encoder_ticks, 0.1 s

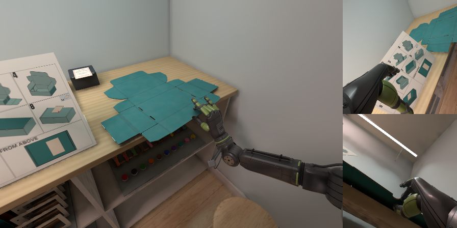R joints 51 49 -84 89 72 60 -10, 567 -145 874, 81 58 -1, 1 1 100, 32, tips 15 30 125, 21 103 125, 4 52 125, -13 52 121, -28 100 105. L joints 48 110 -3 113 111 -90 20, 299 420 1102, 0 0 -100, -100 0 0, 96, tips 15 12 123, 21 -106 124, 4 -106 125, -13 -107 122, -28 -104 102. Torso joints 279. Base. Head -6 40. Camera 105 -7 1257, 76 -8 -64, -10 -100 0
2626,2605,1093,3064,2864,2736,1939,32,15,30,125,21,103,125,4,52,125,-13,52,121,-28,100,105,2594,3301,2010,3329,3316,1028,2277,96,15,12,123,21,-106,124,4,-106,125,-13,-107,122,-28,-104,102,279,0,0,2048,1984,2503

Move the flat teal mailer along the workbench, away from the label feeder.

2633,2621,1105,3092,2875,2716,1931,13,16,47,119,21,93,128,4,46,123,-12,72,121,-28,99,105,2594,3301,2009,3329,3316,1028,2277,96,15,12,123,21,-106,124,4,-106,125,-13,-107,122,-28,-104,102,279,0,0,2048,1983,2503
